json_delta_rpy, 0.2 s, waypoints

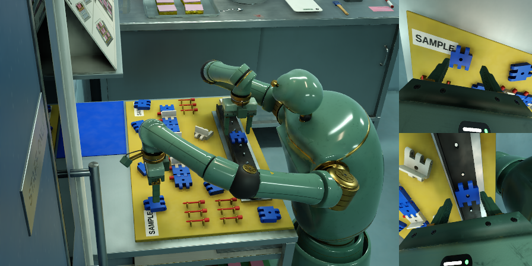R 366 -144 86, 1 0 -100, -100 -1 -1, 66. L 680 121 66, 0 0 -100, 7 -100 0, 72. Base. Camera 766 1327 1083, -15 -82 -56, -99 15 4

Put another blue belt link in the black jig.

{"right": {"position": {"x": 86.7, "y": 24.7, "z": 0.1}, "rotation": {"roll": 0.0, "pitch": 0.1, "yaw": 6.7}, "grip": 0.66}, "left": {"position": {"x": -2.4, "y": 14.7, "z": -12.4}, "rotation": {"roll": 0.0, "pitch": 0.2, "yaw": -0.1}}, "base": {"forward": 0.3, "left": 0.6, "turn_left": 0.0}}
